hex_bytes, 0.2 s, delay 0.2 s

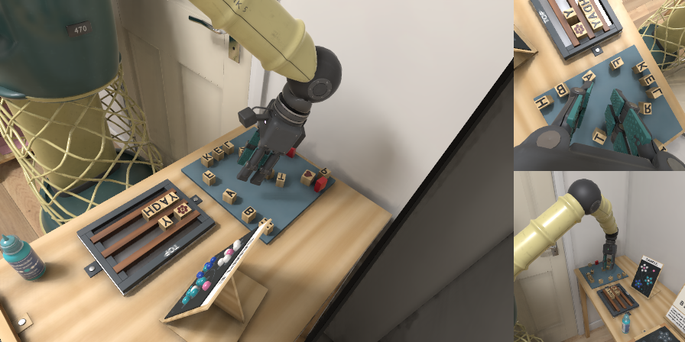R 35 455 454, -35 94 -1, -2 0 100, 33. Camera 536, 7 71 70, 99 -10 0

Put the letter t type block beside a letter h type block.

75B86D7F97BC8048ACB49
